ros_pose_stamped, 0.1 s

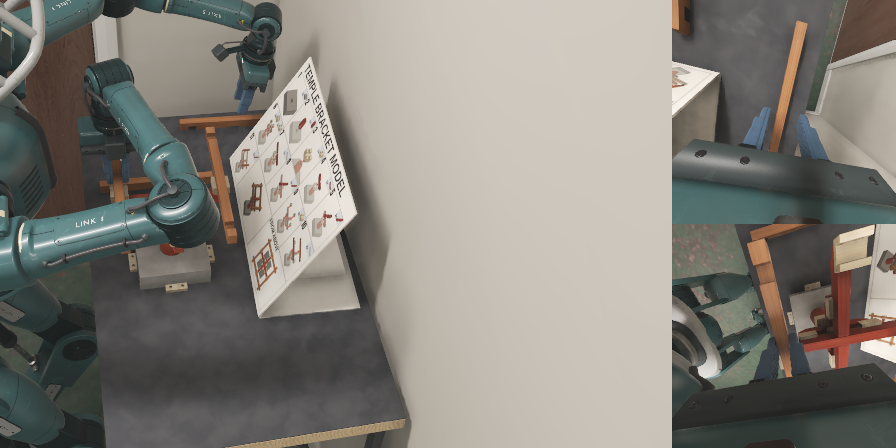R 267 29 1045, 0 0 -100, 100 -1 0, 15. L 550 363 905, -21 1 -98, 3 100 0, 38. Base. Camera 233 -1152 2200, 24 64 -73, 96 -24 11
right_pose: {position: {x: 0.2668, y: 0.0288, z: 1.0453}, orientation: {x: -0.711, y: -0.704, z: 0.001, w: 0.000}}
right_gripper: {position: 0.0154}
left_pose: {position: {x: 0.5497, y: 0.3632, z: 0.9049}, orientation: {x: -0.016, y: -0.994, z: -0.001, w: 0.107}}
left_gripper: {position: 0.0376}
base: {forward: 0.0000, left: 0.0000, turn_left: 0.000}

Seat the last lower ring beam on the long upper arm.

right_gripper: {position: 0.0304}
left_pose: {position: {x: 0.5497, y: 0.3627, z: 0.9009}, orientation: {x: -0.016, y: -0.994, z: -0.001, w: 0.107}}
left_gripper: {position: 0.0336}
